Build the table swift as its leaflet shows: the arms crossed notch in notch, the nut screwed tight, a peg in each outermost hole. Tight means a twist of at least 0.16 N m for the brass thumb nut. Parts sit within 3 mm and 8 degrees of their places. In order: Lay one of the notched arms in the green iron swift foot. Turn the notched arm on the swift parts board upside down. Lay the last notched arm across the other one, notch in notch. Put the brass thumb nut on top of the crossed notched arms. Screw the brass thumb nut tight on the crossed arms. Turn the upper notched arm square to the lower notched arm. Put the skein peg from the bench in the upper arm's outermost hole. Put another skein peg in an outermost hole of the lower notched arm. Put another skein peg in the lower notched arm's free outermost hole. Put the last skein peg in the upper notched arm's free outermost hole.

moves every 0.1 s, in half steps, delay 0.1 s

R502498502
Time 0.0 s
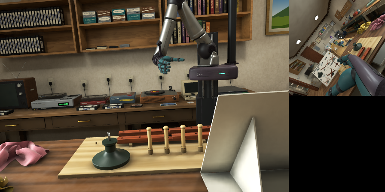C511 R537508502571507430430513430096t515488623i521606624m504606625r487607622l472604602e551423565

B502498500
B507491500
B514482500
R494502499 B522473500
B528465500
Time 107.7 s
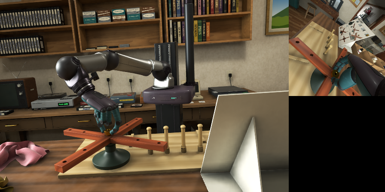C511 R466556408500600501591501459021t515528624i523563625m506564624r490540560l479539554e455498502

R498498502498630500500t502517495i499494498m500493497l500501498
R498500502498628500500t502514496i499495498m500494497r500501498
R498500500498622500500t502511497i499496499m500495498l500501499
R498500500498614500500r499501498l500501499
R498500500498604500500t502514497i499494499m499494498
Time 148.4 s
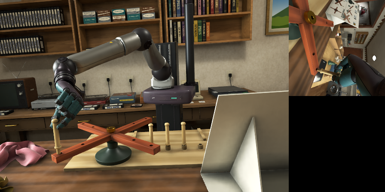C511 R438540382465565432589500454002t515534625i516557626m506544568r490541560l478541554e497480479

R499490504
hold
hold
hold
R502504502
R504510503
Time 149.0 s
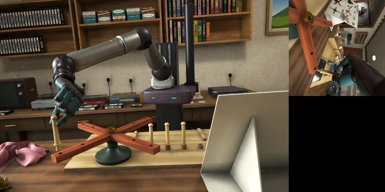C511 R438538382465565432589500454002t515534625i516557626m506544568r490541560l478541554e497479479

R504514503
R502512502
R499510504
R499510504
R499510504
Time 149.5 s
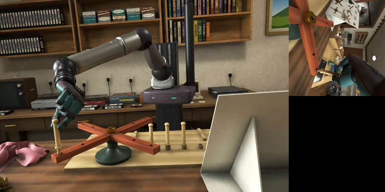C511 R438541382465565432589500454002t515534625i516557626m506544568r490541560l478541554e497480479

R500508502t503506498i501494498
hold
hold
Rt499502500
R502498502i500499500
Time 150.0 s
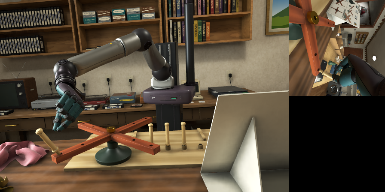C511 R438543382465565432589500454000t517539623i517552624m506544568r490541560l478541554e497481479

Rt498501501i500499501m500500507r500499506l501499505
Rt499502501
Rt499503500m500500505l500499504
Rt500501500
Rt500505498i501494498m500500498r500500498l500500499
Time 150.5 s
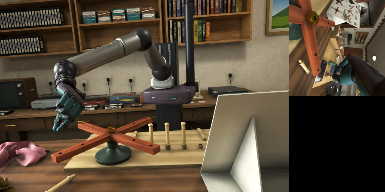C511 R438543382465565432589500454000t515539625i516552626m506543574r490540566l479539559e497481479

Rt500505498m500500497r500500497l500500497
Rm500500497l501500497
Rm500500497r500500497
Rm500500497l500501498
R505514505503512496500t500502499i500498499m500500498l500501499
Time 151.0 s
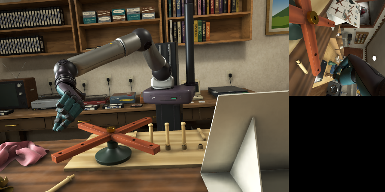C511 R438543382465565432589500454000t515540624i517551625m506544571r490540563l479539556e497481479

R513542510509534493500t500492500i499509501m500500501r500500501l500500501
R518566513513544492500t500481501i499522501m500500504r499500503
R516578513511538494500t500478500i499524500m500500505r499501503
R509572509507524497500t500484500m500500502r500500502l500500502
R503562507502512498500i499508499m500500502r500500502
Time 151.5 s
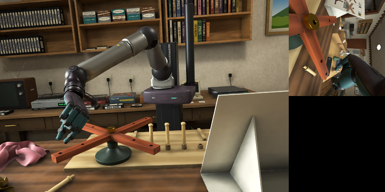C511 R440552384455570445577500437017t515524625i516570626m506543573r490540564l479540557e504479477

R501542504m500500501l500500502
hold
hold
hold
hold
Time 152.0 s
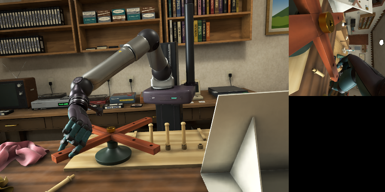C511 R440561384452571448574500432029t515516624i515578625m506543574r490540566l478539559e505482475

Rt500512500i500488500
hold
Rt500502500i500498500
Rt501510498i502491498m500500499r500500499l501500499
Rt502521494i503480494m500500497r500500497l501500497
Rt503532488i505470488
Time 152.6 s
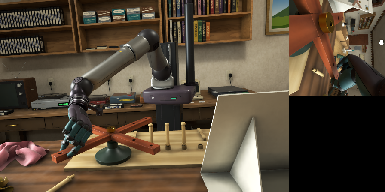C511 R440561384453571448574500433016t515525624i515569625m506543574r490540566l479539559e505482475

Rt503532487i505470487m500500497r500500497
Rt503530489i505471489m500500497r500500497l500500498
R504498499500494500500t503527490i505474490m500500497l500500498
R513498492500486500500t502524492i503476492m500500497r500500497l500501498
R522502487500478500500t500521493i499478492m500500497r500501497l501501498
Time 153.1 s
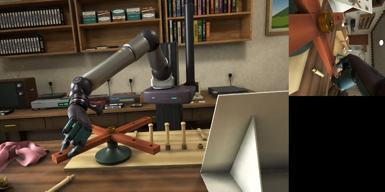C511 R440561384453571447574500433012t517529624i519567625m506544569r490540561l479540555e504482475

R527500484500476500500t501519494i501480493m500500497l500501498
R527498482500474500500t502517495i502482495m500500497r500501497l500501498
R529498482500474500500t502515496i502485496m500500497l500501498
R529498484500474500500t502514496i502486496m500501498r500501498
R530498487500474500500t502513497
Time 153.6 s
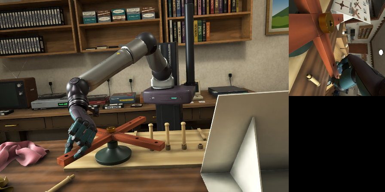C511 R446562380463571440585500447013t515528624i515567625m507544564r490541557l478541552e502486474

R530498489500474500500i502487497m500501499r500501499
R532498489500472500500t501514496i502486496r499502499
R532498489498472500500
R532498491498474500500
R527498494500480498500
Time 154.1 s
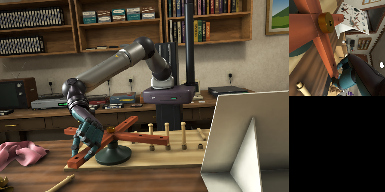C511 R454561376476571434594500466014t515527624i515567625m507545563r490543556l478542551e499490473

R516498499500488500500t502516496i503485496
R506498501t502517495i503484495
R500498502500498500500
hold
Rt501518495i502483495
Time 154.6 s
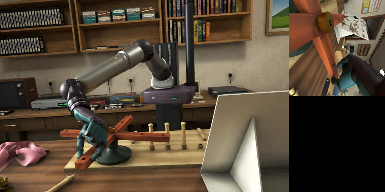C511 R457561375482571432597500475014t516527624i516567625m507545563r489543556l478542551e498493473

Ri502482495
Rt501519494
hold
Rt501517495i502483495
hold
Rt501516496i502485496
Rt502515496
Rt501515496
Rt501514496i502486496
Rt501511497i502490497
Rt500504499i500496499
Rt500499500i500501500
Rt500497500i500503500
Rt500495500i500505500
Rt500489500i500510500m500499505r500498504l501498502
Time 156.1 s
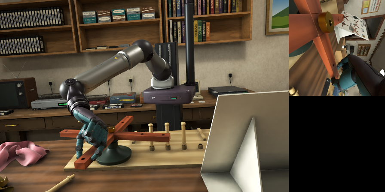C511 R457561375483571432597500475017t515525624i515569625m507545563r489543556l478542551e497493473

Rt500492500i500507500m500499506r500499503l501498505
Rm500500507r500498507l500499504
Rm500500506r500499504l500499503
Rm500500505r500500504
Rr500500502l500500502
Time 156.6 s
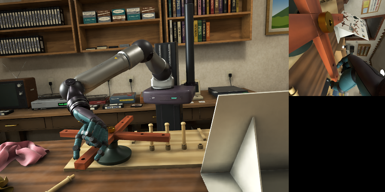C511 R457561375483571432597500475030t515516624i515577625m507544571r490541562l478540556e497493473

Rr500500502l500500502
R500492502m500500501r500500502
R500466502l501500502
R500438502r500499501
R499420504
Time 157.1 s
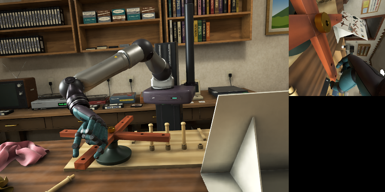C511 R457559375483571432597500475030t515516624i515577625m507544574r490541565l479539559e497492473

R499418504
R500442502
hold
R500492502
hold
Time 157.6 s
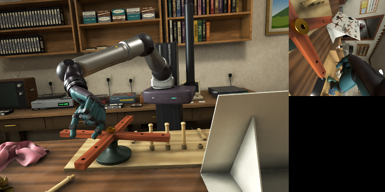C511 R457546375483571432597500475030t515516624i515577625m507544574r490540566l479539559e498486475

hold
B502497500
B507486500
B514472500
B520460500
B524454500
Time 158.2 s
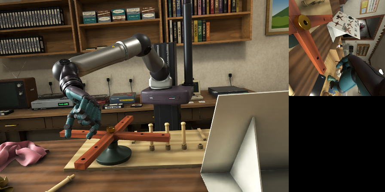C511 R452546374482571432597500475030t515516624i515577625m507544574r490540566l479539559e492486474

B524454500
B520460500
B515471500
B508485500
hold
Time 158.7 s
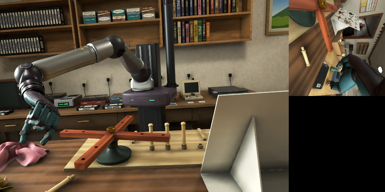C511 R425546371483571432597500475030t515516624i515577625m507544574r490540566l479539559e467486471

hold
hold
hold
hold
hold
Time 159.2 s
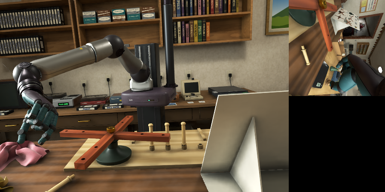C511 R425546370483571432597500475030t515516624i515577625m507544574r490540566l479539559e466486471

hold
R503500505504502499500t500501500i500499500
R516514513524510492500t500507500i500493500
R533528523547522485500t501510499i501491499m500500499r500500499l500500499
R544544531566530478500t500504500i500497500m499500500r500500501l500500501
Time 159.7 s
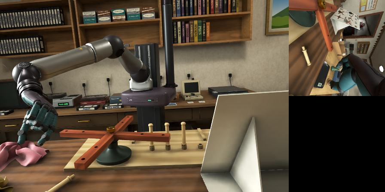C511 R425547371483574435596499473027t515518624i515575625m507544574r490540566l479539559e467486470

R547554534571532473500t500503500i500497500l500500501
R538578530563528474500t500502501i500498501m500500501r500500501
R528594525548522479500i500497500
R516598517529514486500t500509498i501491498m500500499r500500499l500500499
R509586509t502522493i503478493m500500497r500500497l500500497
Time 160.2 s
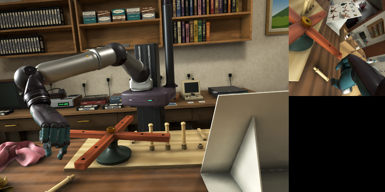C511 R434562379489597480589500454017t515525625i515569625m506544574r490540567l479539560e469496466

R503556505t500505499i500496500m500500499r500500499l500500499
Rt500507498i500495499m500500498r500501498l501500498
Rt499487504i498513504m500500502r500500502l501500501
hold
Rl500500502
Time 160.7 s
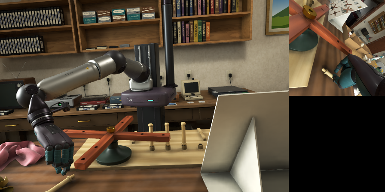C511 R436574380491599485587500451000t516536622i516559623m506544572r490540564l479539558e468502465

R499502504
R499520504
R500538502
R500546502
R500540502
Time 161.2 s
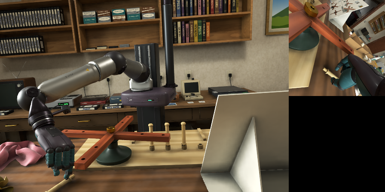C511 R436577380491599485587500451014t515526625i515567626m506544574r490540566l479539560e468504464

R502524502
hold
hold
Rt500507500i500495500
hold
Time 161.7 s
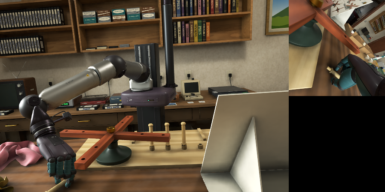C511 R436582380491598485587500451014t515526625i515567626m506544574r490540566l479539560e467507464

Ri500494500
Rt500507500i500494500
R499500504i500494500
Rt500507499i501493499
R499498504t501503499i501495499
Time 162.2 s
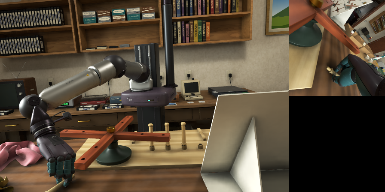C511 R436582380491598485587500451003t514534625i515560626m506544574r490540566l479539560e467507464

R499488504500502500500t501507498i501493498m500500499r500500498l500500499
R499476504m500500497r500500497l500500497
R500458502r500500497
R500450502m500500497r500500497l501500497
R500460502m500500497l501501498
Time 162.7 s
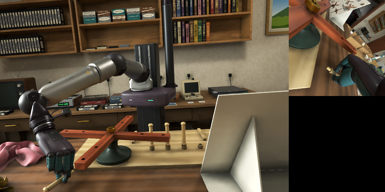C511 R436578380491598485587500450002t515535625i516559626m506544571r490540563l478539557e468505464

Rr500501498
Rm500500498
hold
hold
R500468502
R502436502
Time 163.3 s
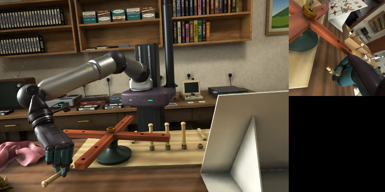C511 R436574380491599485587500450002t515535625i516558626m506544568r490541561l479540555e468502465

R502398502
R501380504
R499368506
R500368512500504500500
R507382533500514500500
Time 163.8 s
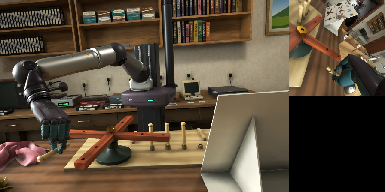C511 R436554380491598485587500450002t515535625i516558626m506544568r490541561l479540555e469493467

R513402559500526500500
R521432584500536500500
R524462601500544502500
R525486613500550502500
R525496623500554502500
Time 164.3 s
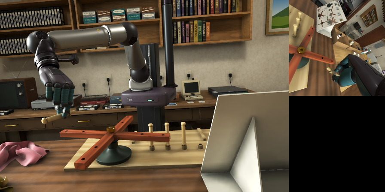C511 R438534393488598486575500434002t515535625i516558626m506544568r490541561l479540555e485471475

R528500632500558502500
R529502636500560502500r500501499l500500499
R529502638502560502500m500500499
R527502636502560502500
R526510632502560500500r500500499
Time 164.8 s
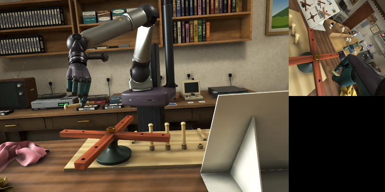C511 R444534421482598492540499408002t515535625i516558626m506544568r490541561l479540555e507451496

R524528627502558500500
R520556606502548500500
R513588573502532502500
R506612541502518502500
R501624520502510502500
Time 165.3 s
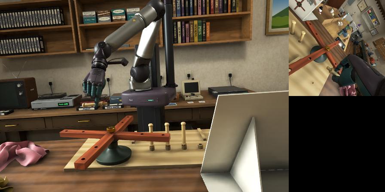C511 R450542446480598499502499400002t515535625i516558626m506544568r490541560l479540554e516443516

R498620510
R497604506
R497578504e509558418
R497544504
hold
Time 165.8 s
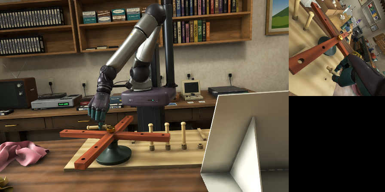C511 R450567448479598501497501400002t515535625i516558626m506544568r490541560l479540554e516453497

R500502502
hold
hold
hold
R500524502500500502500
R500548502499500506500
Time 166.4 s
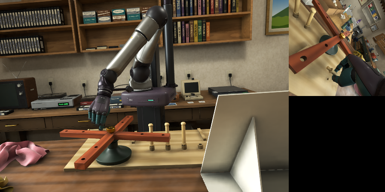C511 R450569448479598501497500400002t515535625i516558626m506544568r490541560l479540554e516455495

R500558502
R500548502499500506500
R499528504499500504500
hold
R499504504
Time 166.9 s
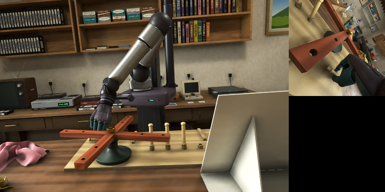C511 R450579448475597501497500400002t515535625i516558626m506544568r490541560l479540554e520465486

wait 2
Rt500504499i501496499
Rt500501500i500498500
Rt500499500i500501500
Rt500497500i500504500
Rt500495500i499506500
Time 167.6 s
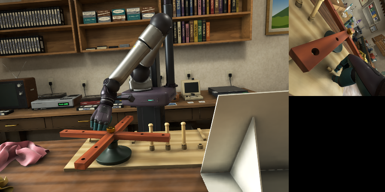C511 R450579448475597500497500400003t515534625i516559626m506544567r490541560l479540554e520465486

Rt500490499i499511499m500500502r500500502l500500502
Rt500490499i499511499m500500505r500499504l500498503
Rt500491499i499510499m500500505r500499505
Rt501495500m500499503r500499503l501499503
Rt501502500i500501500m500500502r500500502
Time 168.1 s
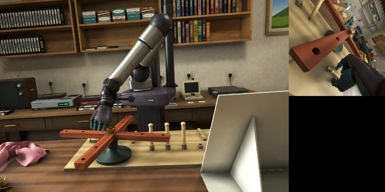C511 R450579448475597501498500400018t514524624i515570624m507544572r490540564l478539557e520465486

Rt502515498i502488499m499500500r500500499l500501500
Rt503528492i504475493m500500497r500500497l500501498
Rt505536485i506466486
Rt499490503i498507503m500500502r500500502l500500502
Rt499486503i498509503m500500502r500500502l500500502
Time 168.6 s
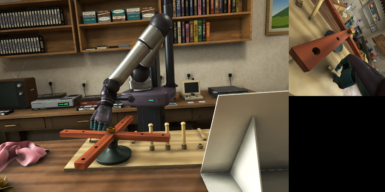C511 R450580448475597501498500400000t516538621i516559623m507543570r490540563l479540557e520466486

Rt499485504i498510503m500500502r500500502
Rt500493502i499509502m500500502r500500501l500500501
Ri499507501
Rt501499500
Ri500504500
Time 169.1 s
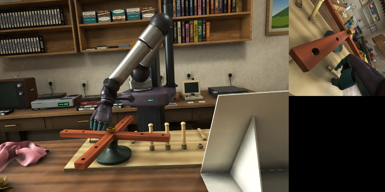C511 R450579448475597501497500400016t514525625i515569626m506543574r490540566l478539559e520465486

R496502501501500496500t501496499i500506500
R488500500499498480500t501495499i500506500e449492488
R478498500498496459500i500506500e400486478
R468496499499496443500t500499500e371490473
R465496501500496437500t500502500i500502500e365502470
